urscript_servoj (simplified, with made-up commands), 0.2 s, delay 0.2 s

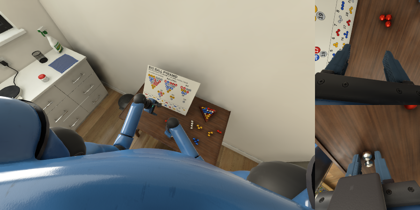R joints -34 -7 94 -1 -91 -23, 322 -58 19, -6 -5 -100, 83 -55 -2, 30. L joints -8 -1 101 23 -84 82, 472 72 119, 21 -42 -88, -92 22 -32, 68. Torso joints 796. Base. Head 9 62. Camera 94 10 903, 47 7 -88, 15 -99 0
right: servoj([-0.5873, -0.1287, 1.6458, -0.0117, -1.5921, -0.4015])
right: rq_move(173)
left: servoj([-0.1458, -0.0203, 1.7683, 0.3948, -1.4615, 1.4308])
left: rq_move(71)
set_torso([0.796])
set_base([0.000, 0.000, 0.0000])
set_head([0.1503, 1.0782])

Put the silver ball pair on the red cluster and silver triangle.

right: rq_move(254)
set_base([0.000, 0.000, 0.0004])
